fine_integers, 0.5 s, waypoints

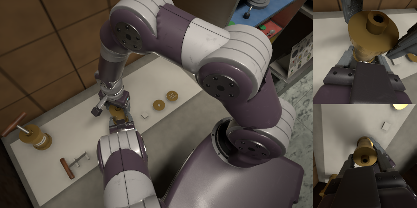R 451 -188 123, 0 0 -100, -98 -18 0, 67. L 446 -184 35, 58 -58 -57, -70 -71 0, 67. Base. Camera 185 44 822, 19 -42 -89, -86 -50 5
45085,-18815,12262,-24117,20099,30,6736,44605,-18390,3486,23242,-9553,12086,6674,0,0,0

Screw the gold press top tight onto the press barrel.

45113,-18822,12044,-23853,20414,49,7933,44704,-18504,3367,23382,-9371,12140,8674,5,-2,3
